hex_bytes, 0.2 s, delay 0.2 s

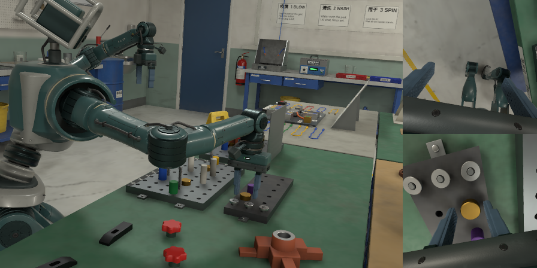R 155 426 1085, -1 100 0, -91 -1 41, 44. L -217 204 1650, 0 100 0, 52 0 -86, 110. Base. Camera 467, 2 24 97, 100 -7 0

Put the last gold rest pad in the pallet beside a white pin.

7FD801806800800800991800800800800800800000800800800
